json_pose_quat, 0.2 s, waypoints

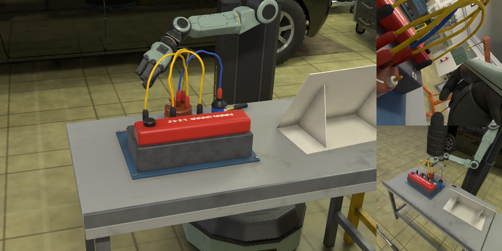R 322 -492 160, 16 -55 -82, 89 -29 36, 13, tips 22 34 128, 23 79 131, 7 52 89, -13 49 80. Base. Camera 1908 -668 843, -87 18 -46, 19 98 2
{"arm": {"position": [0.322, -0.492, 0.160], "rotation": [0.285, 0.798, 0.524, -0.087], "gripper": 0.013, "thumb": [0.022, 0.034, 0.128], "index": [0.023, 0.079, 0.131], "middle": [0.007, 0.052, 0.089], "ring": [-0.013, 0.049, 0.080]}, "base": [0.000, 0.000, 0.000]}

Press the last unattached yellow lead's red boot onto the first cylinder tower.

{"arm": {"position": [0.327, -0.508, 0.152], "rotation": [0.324, 0.734, 0.582, -0.133], "thumb": [0.022, 0.034, 0.129]}}
